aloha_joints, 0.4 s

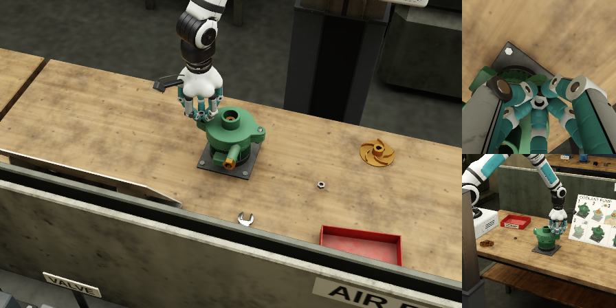R joints 30 45 101 1 34 166, 525 -270 136, 0 1 -100, -96 28 0, 16, tips 0 -16 147, 17 -6 147, 9 13 148, -9 12 147, -15 -5 147. Torso joints 830. Base. Camera 1416 53 1090, -62 -17 -76, -27 96 1
[0.530, 0.781, 1.762, 0.013, 0.596, 2.889, 0.10, 0.000, -0.016, 0.147, 0.017, -0.006, 0.147, 0.009, 0.013, 0.148, -0.009, 0.012, 0.147, -0.015, -0.005, 0.147, 0.830, 0.000, 0.000, 0.000]

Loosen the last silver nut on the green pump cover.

[0.527, 0.783, 1.758, 0.003, 0.603, 2.204, 0.00, 0.000, -0.010, 0.144, 0.008, -0.003, 0.142, 0.003, 0.003, 0.142, -0.002, 0.004, 0.142, -0.006, -0.001, 0.143, 0.830, 0.000, 0.000, 0.000]
